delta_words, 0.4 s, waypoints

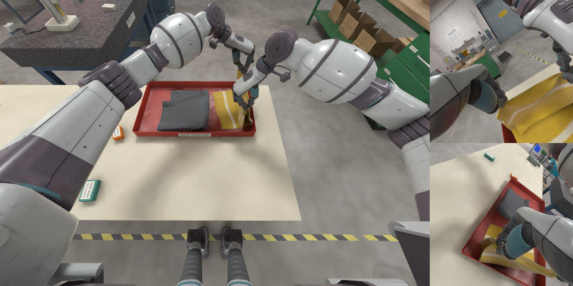R 140 491 452, 22 98 0, -98 22 1, 0, tips 20 44 154, 30 61 155, 5 62 154. L 144 458 651, 20 98 0, -98 20 1, 0, tips 19 -54 152, 31 -61 154, 5 -56 152. Base. Head 0 62. Camera 632, 0 88 47, 100 0 0

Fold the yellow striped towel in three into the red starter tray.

R left 2 up 19 near 2t507541482i497474487m501488493 L left 1 up 13 near 2 open 1t507467483i497526487m502506496 B500500500 E499500
